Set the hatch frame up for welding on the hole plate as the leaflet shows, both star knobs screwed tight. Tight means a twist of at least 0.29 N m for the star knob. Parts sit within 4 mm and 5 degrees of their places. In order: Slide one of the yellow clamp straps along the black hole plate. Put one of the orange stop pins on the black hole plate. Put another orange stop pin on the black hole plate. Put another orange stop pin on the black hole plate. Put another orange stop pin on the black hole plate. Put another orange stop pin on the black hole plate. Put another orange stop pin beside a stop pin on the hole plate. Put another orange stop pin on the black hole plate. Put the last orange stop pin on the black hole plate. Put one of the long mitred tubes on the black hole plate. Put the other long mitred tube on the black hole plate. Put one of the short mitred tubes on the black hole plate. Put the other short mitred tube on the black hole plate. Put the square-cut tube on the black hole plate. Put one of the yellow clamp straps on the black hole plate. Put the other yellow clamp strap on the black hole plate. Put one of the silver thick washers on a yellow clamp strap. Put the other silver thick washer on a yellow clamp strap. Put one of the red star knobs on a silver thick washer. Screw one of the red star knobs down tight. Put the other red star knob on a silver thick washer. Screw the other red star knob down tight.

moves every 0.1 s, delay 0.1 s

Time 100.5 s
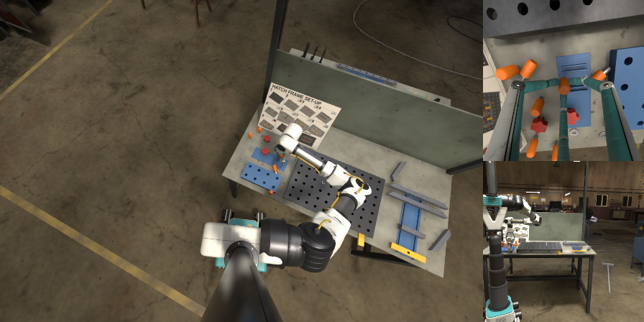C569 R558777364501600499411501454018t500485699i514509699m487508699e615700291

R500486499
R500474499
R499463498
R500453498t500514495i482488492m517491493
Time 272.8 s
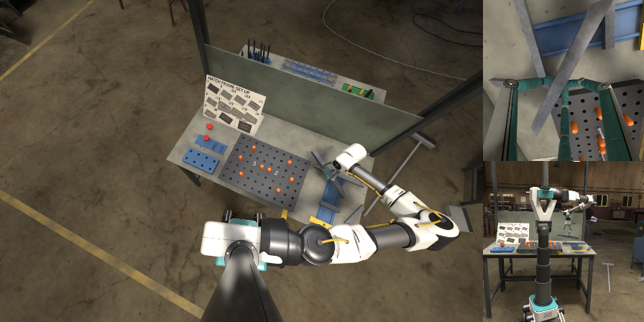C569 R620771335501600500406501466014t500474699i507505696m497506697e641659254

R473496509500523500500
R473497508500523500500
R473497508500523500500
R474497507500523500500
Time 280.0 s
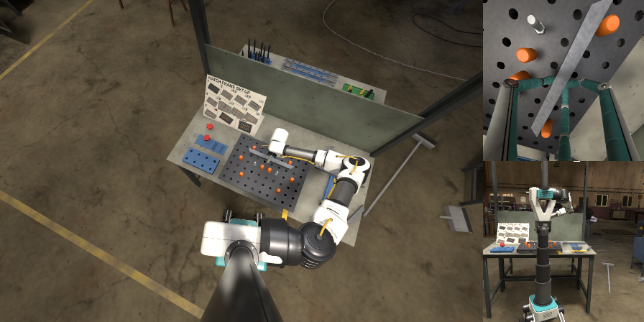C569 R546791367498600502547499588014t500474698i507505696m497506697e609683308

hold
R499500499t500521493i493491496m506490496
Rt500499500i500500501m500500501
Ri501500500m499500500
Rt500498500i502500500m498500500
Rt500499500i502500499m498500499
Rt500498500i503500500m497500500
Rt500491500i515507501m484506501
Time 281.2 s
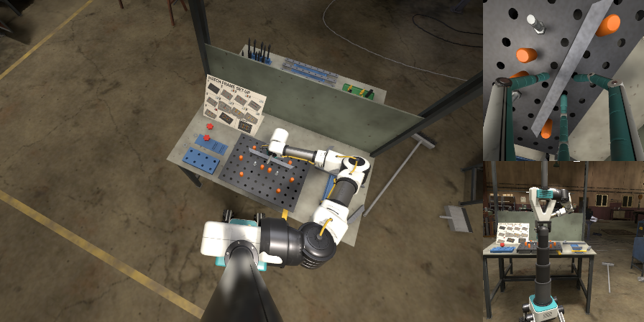C569 R546791367498600502547499588062t500459699i531518699m469518699e609683309

Rt500504500m502499501
Rt500504501i499500501
Rt500503500
Rt500502500
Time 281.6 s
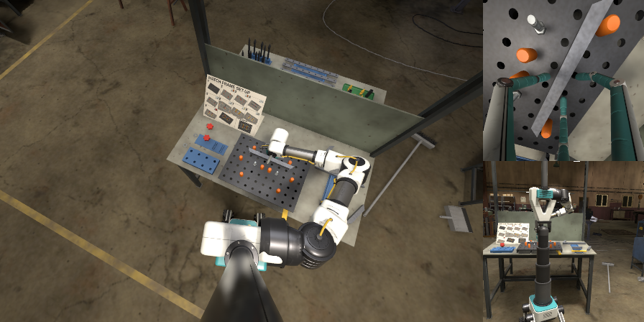C569 R546791367498600502547499588059t500463699i531517699m470518699e609683309

hold
R499498499
R499492499
R498484498
R499472498
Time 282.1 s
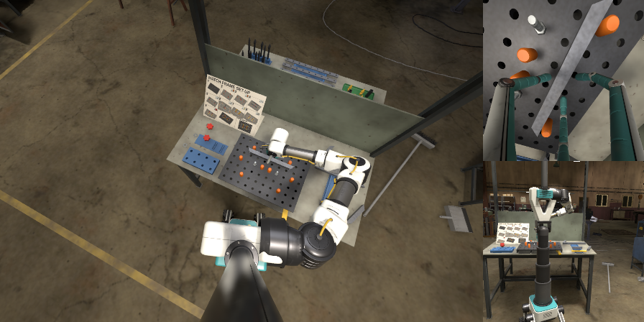C569 R546790367498600502547499588057t500465699i530518700m470517700e609683308

R502464498
R513463496500499500500
R525469493e523479485
R539479490
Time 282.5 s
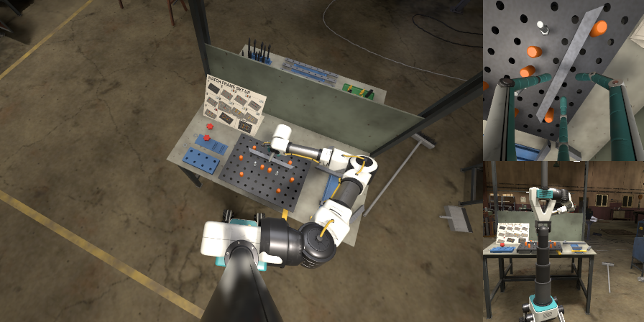C569 R550778366498600503547499588057t500465699i530518700m470517700e615677306

R549487488499499500500
R556493487
R560496486499499500500
R562498484499499499500e528487463
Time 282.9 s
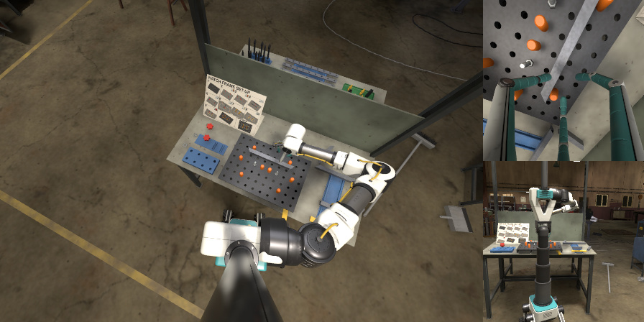C569 R564775363498600502546499589057t500465699i530518700m470517700e622673299

R564499483499499499500
R563499484
R563500486500499499500
R563501486
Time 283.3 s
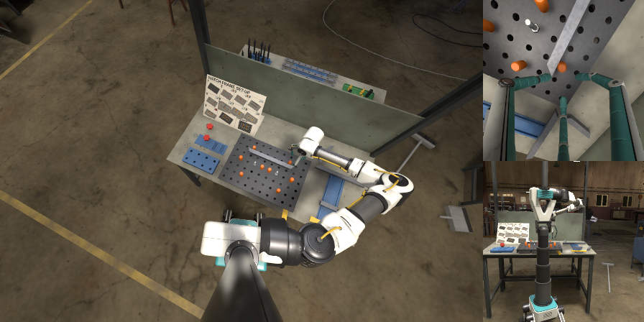C569 R588775358498600501545500589057t500465699i530518700m470517700e632669284

R563502486499498499500
R562501485
R561500485i501500500m499500500e512490473
R559499484500499500500
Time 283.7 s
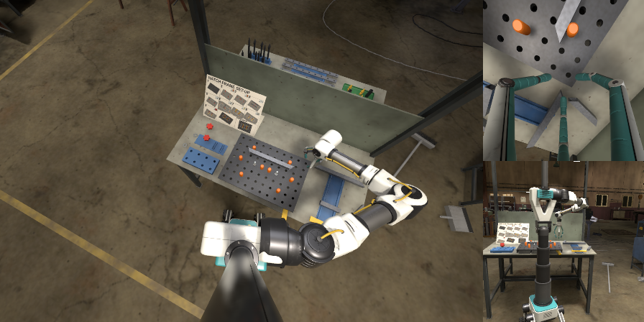C569 R606776354498600500543500590057t500465699i530518700m470517700e636667276

R558498484500499500500
R559499483
R560501482499499499500
R560504482
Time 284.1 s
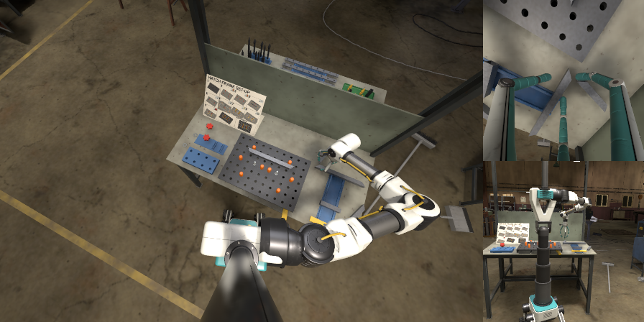C569 R625776349498600500542501591058t500465699i531517700m469517700e639664267

R559506484
R556505486
R552505487e501498495
R542507489
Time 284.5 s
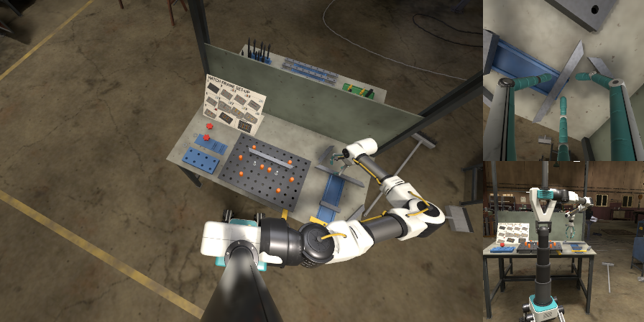C569 R644778344498600499542501591058t500465699i531517700m469517700e640663262

R532511490
R520516492
R511519494
R505517497
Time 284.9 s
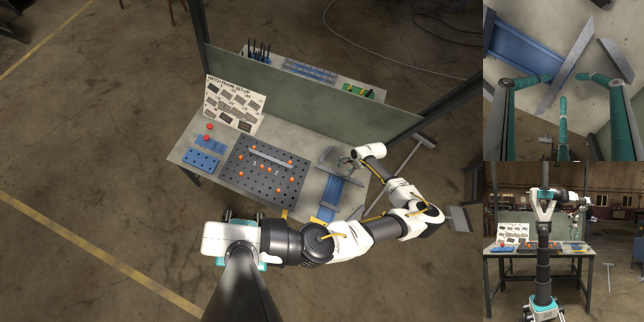C569 R655782341498600499542501591058t500465699i531517700m469517700e640664261

R501514498
R500508498
hold
hold
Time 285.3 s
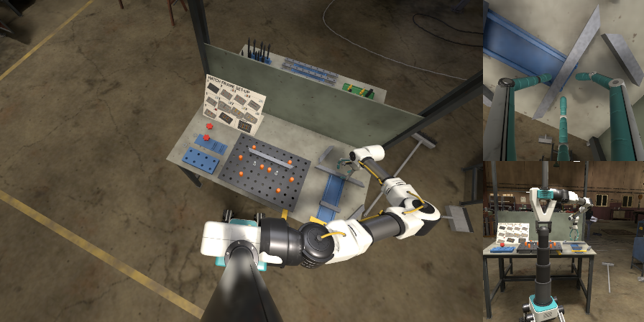C569 R656787341499600499542501591058t500465699i531517700m469517700e639666263

hold
R499504499501500500500
R499509499t500501500i498499500m501500500
R498514498i499500500
R497517499
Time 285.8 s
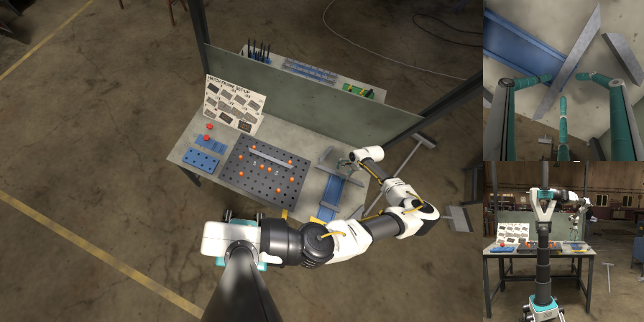C569 R656789341499600500542500591058t500465699i531517700m469517700e639666263

R497517499
R498516499t500501500i498499500m501499500
R499513498i499499500
R499509499
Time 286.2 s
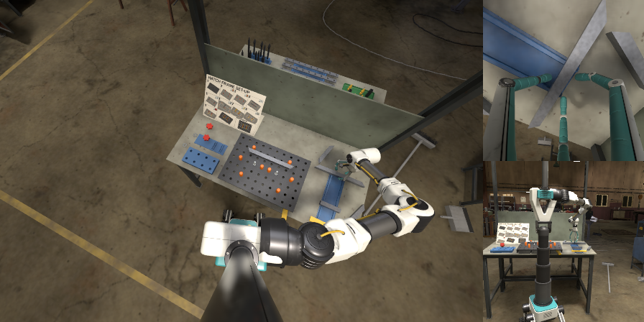C569 R656795340499600500542501591056t500466699i530517700m470517700e638669266

R499505499
hold
hold
hold
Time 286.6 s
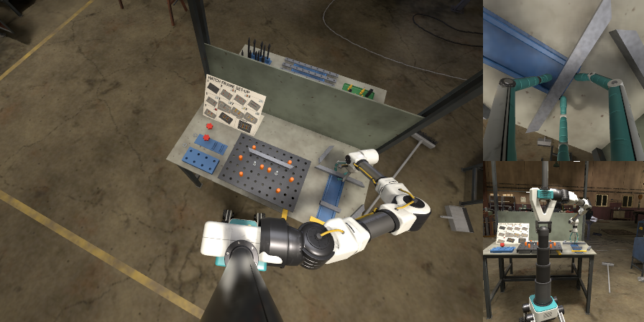C569 R656798341499600500542500591054t500466699i529516700m471517700e637670267

Rt500505500i494497500m505497500
Rt500511500i490494500m510494500
Rt500512500i489494500m511494500
Rt500502500i498499500m502499500
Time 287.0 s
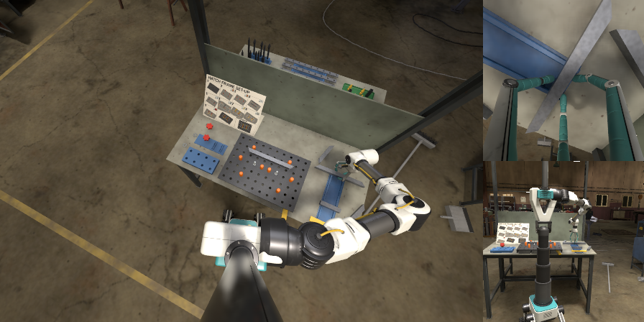C569 R656798341499600500542500591038t500474699i522512700m477513700e637670267

Rt500507497i490494496m509495496
Rt500519493i476486489m523486490
Rt500531488i463478481m537479482
Rt500532487i471479484m529480485
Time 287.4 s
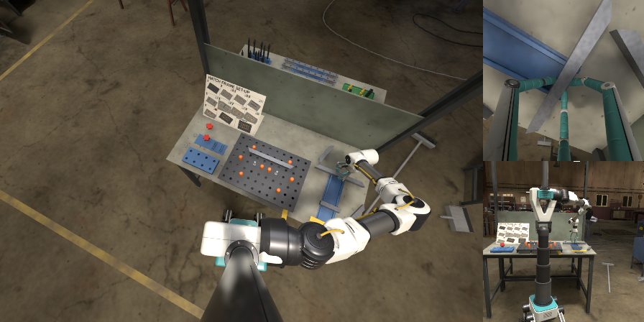C569 R656798341499600500542500591016t500477698i504509694m495509695e637670267

Rt500537486i481478489m519478489
Rt500535487i482476489m518477489
Rt500533488i483475489m517475489
Ri483474489
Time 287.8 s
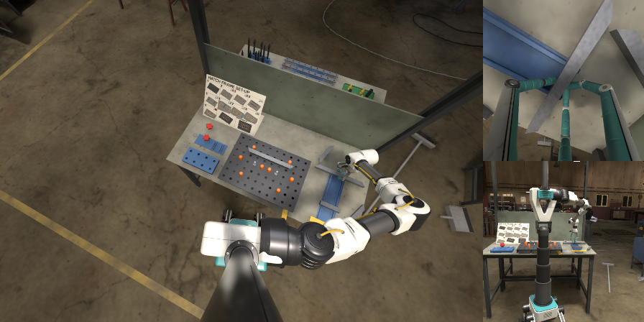C569 R656798341499600500542500591016t500478698i504509695m495509695e637670267

Ri484474489m516475489
Ri485473489m515475489
hold
Rt500535487i487473489m514474489
hold
Ri489473490m512474490
hold
Rt500535486i490472490m511474490
R498497498i491472490m510473490
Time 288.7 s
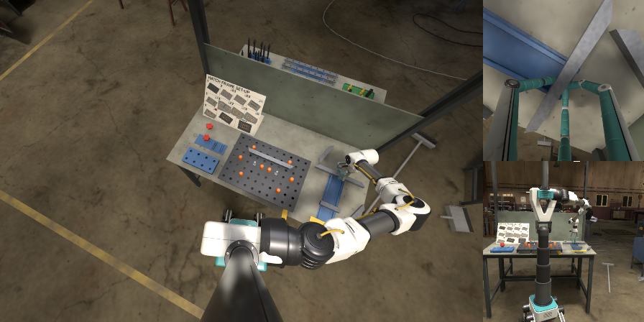C569 R656798341499600500542500591015t500477698i504508696m495508695e637670267

Rt500536486i492471490
R498497498i493472491m508474491
hold
Ri494472491m507473491
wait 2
R499494498
R499491498
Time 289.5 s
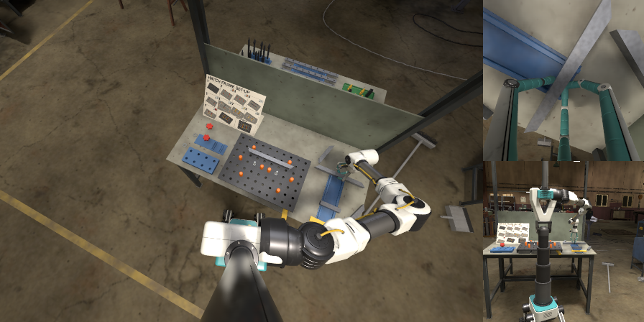C569 R656798340499600500542500591015t500475698i504507696m495507695e637670266

R499486498
R498483498
R498480498
R497476498
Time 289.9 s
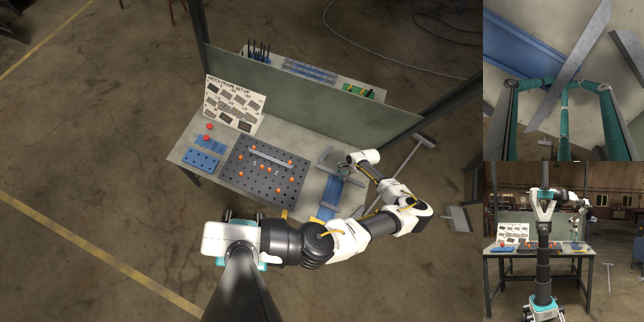C569 R656795340499600500542500591015t500475698i504506696m495506695e638669265

R497474498
R496473497
R496475495
R497477494
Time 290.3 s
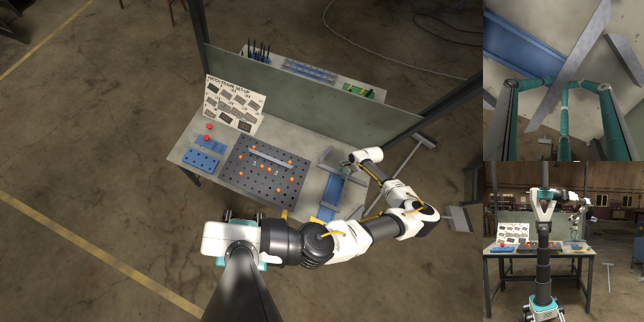C569 R655787340499600500542500591015t500475698i504506696m495506695e639665260

R495479494
R495481494t500538485i494473492m506474492
R495483495
R497484496
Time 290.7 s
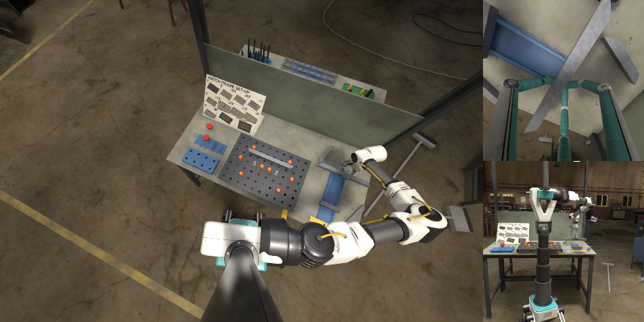C569 R654781338499600500542500591015t500475698i504506696m494506696e640663257

R498488497e500495499
hold
hold
hold
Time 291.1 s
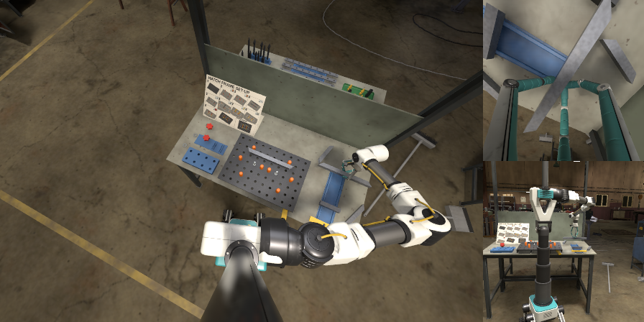C569 R654779337499600500542500591015t500475698i504506696m494506696e641663256

hold
hold
R493492496
R487486494
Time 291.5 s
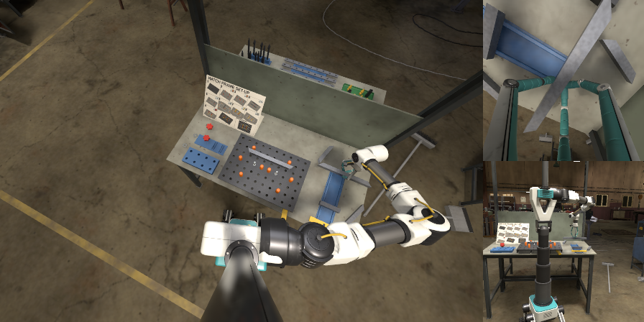C569 R654780337499600500542500591015t500475698i504506696m494506696e640663256

R478479491
R469475489t500539484i495473492
R457478490
R446484494
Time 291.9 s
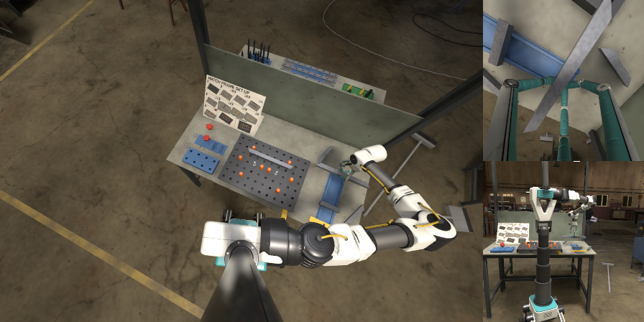C569 R647774335499600500542500591015t500475698i504506696m494506696e641661252

R437490497
R432493499
R431496500
R431498500
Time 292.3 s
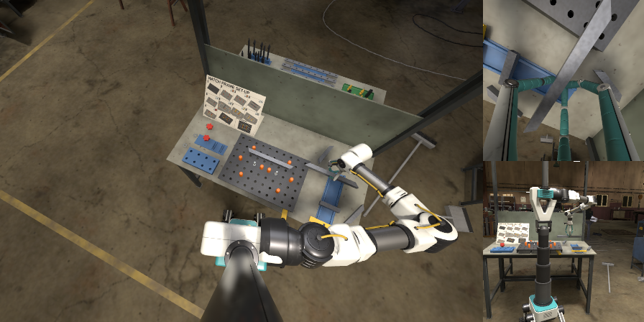C569 R627771335499600501542500591015t500475698i504506696m494506696e641661251

R432499499e497506520
R431499499500499501500
R432498498
R432497497
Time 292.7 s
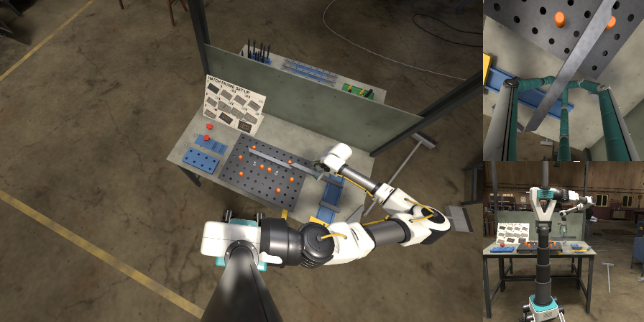C569 R605771335499600500541500591015t500475698i504506696m494506696e641662257

R432498498
R432499499e490511534
R430499501
R429499501
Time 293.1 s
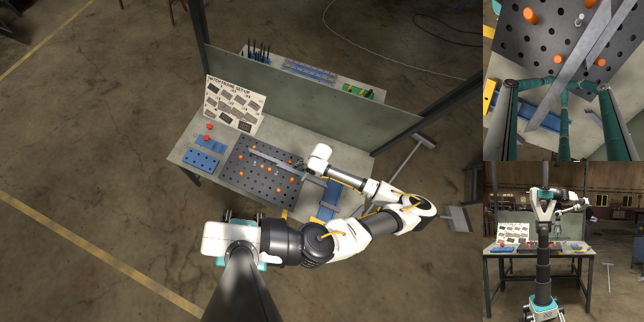C569 R584771335499600500541500591015t500475698i504506696m494506696e638666267

R428498500
R429497501500499501500e477515545
R432497500
R435498499
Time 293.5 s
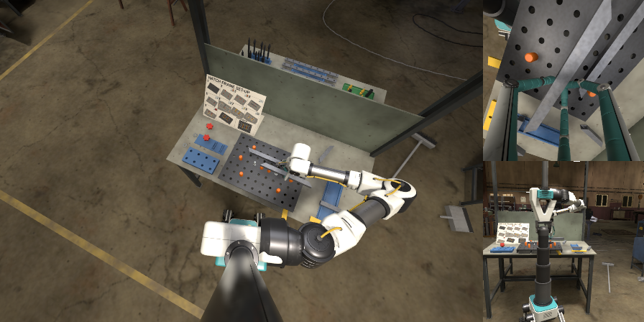C569 R561771335498600500541500591015t500475698i504506696m494506696e632671282

R441501498
R447503498
R454505497e475513528
R460506497
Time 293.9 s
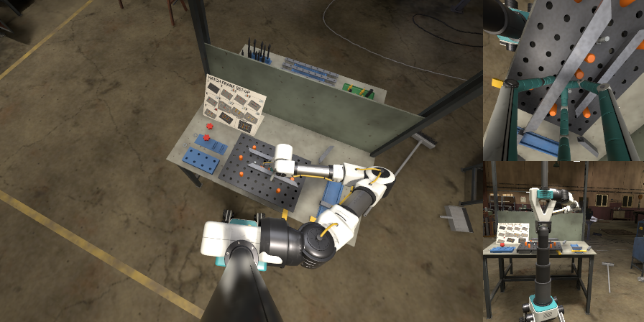C569 R543772335498600500540500591015t500475698i504506696m494506696e623677295

R467507498
R473508500
R479507500
R485506500
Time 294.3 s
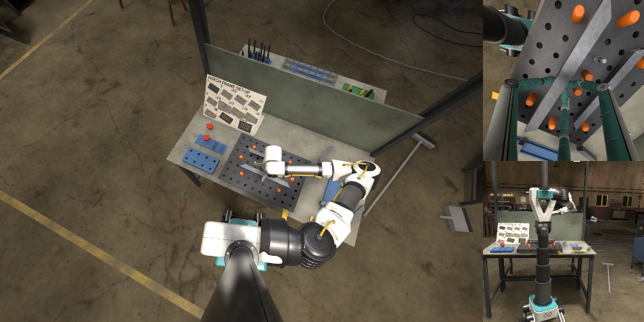C569 R533775335498600500540501591015t500475698i504506696m494506696e616681302

R491503499
R495500499
hold
hold
hold
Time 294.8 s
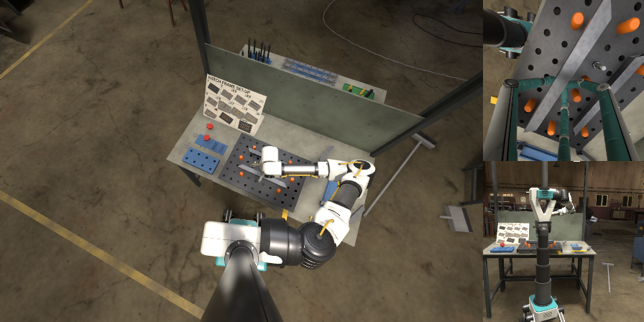C569 R530777335498600500540501591015t500475698i504506696m494506696e613683304

hold
R499498499
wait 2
R499505498500500499500
R500511498
R500517497
R500519497500500499500
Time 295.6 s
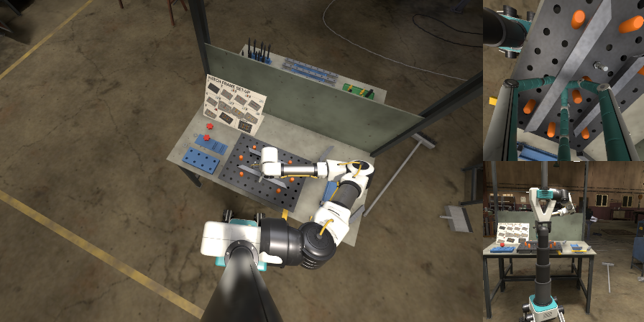C569 R530780335499600500540500591015t500475698i504506696m494506696e613684304

R499520497
R499519498e497507498
R499516499
R499511499
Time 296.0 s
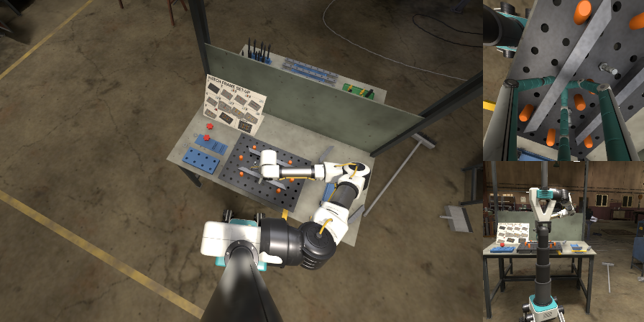C569 R530787334499600500540500591015t500475698i504506696m494506696e612688304

R499506499
hold
R499499499
hold
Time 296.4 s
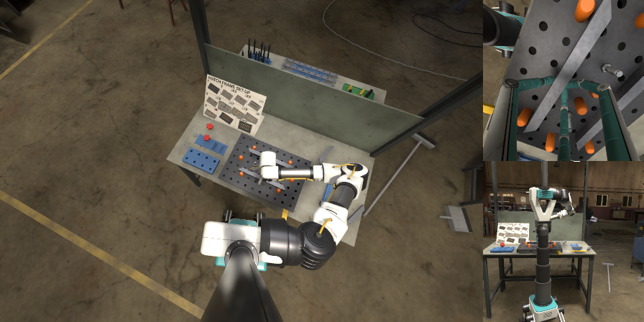C569 R530790334499600500540500591015t500475698i504506696m494506696e611690304

hold
R499498498
R497498497
R496499496
R496499495
R496500496
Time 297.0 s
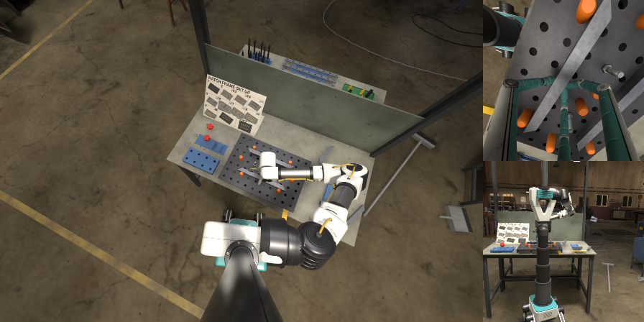C569 R530790334499600500540500591015t500475698i504506696m494506696e611690304

R497500497
hold
R498499498
R498499498
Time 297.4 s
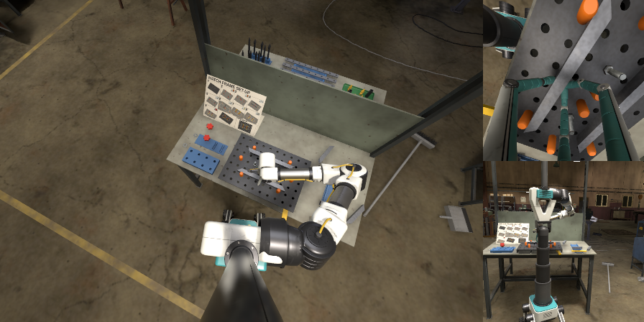C569 R529791333499600500540500591015t500475698i504506696m494506696e610691304

R497500498
hold
hold
hold
hold
hold
hold
R499498499
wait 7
R499499499t500528490i496482495m506483495
Rt500508498i499494499m501495499
Rt500499500i501500500m499500500
Rt500499500i501501500m499500500
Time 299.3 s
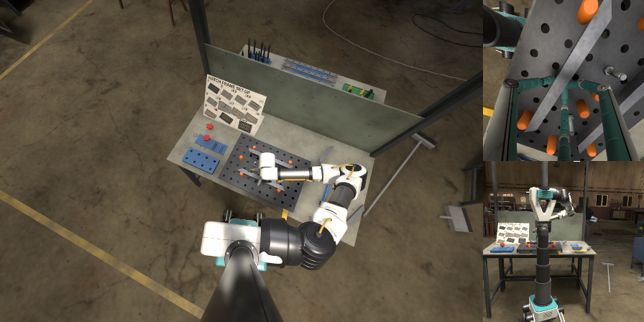C569 R529791333499600500540500591017t500474698i505507696m494507696e610691304

Rt500499500i502501500m498500500
Rt500498500i503500500m497500500
Rt500494500i510503501m490504501
Rt500486500i525510502m477510502
Rt500490501i525510503m477510503
